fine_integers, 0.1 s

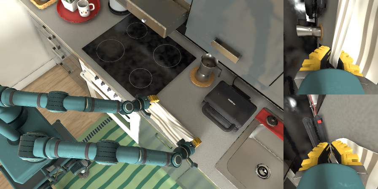R 662 -688 951, 91 -14 -40, -39 7 -92, 0. L 681 -369 953, 88 -30 -38, -36 12 -93, 0. Camera 170 -710 2226, 34 30 -89, 71 -71 3
66184,-68848,95114,-13996,16373,-10701,37,68093,-36882,95290,-12689,17685,-11866,27

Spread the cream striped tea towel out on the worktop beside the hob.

67846,-68967,94901,-13891,16479,-10867,0,68974,-37033,95086,-12536,17801,-11976,0
